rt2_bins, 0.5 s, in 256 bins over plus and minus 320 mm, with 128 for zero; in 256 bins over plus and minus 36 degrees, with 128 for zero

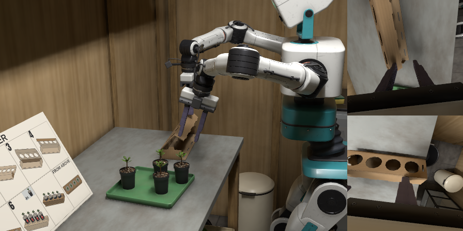R 495 8 120, 0 0 -100, -1 -100 0, 0. L 456 213 96, 28 -1 -96, -96 1 -28, 50. Base. Camera 98 1765 681, 24 -92 -30, -97 -25 -3

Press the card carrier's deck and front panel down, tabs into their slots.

0 127 127 120 128 128 132 255 128 128 128 128 129 128 156 128 128 128
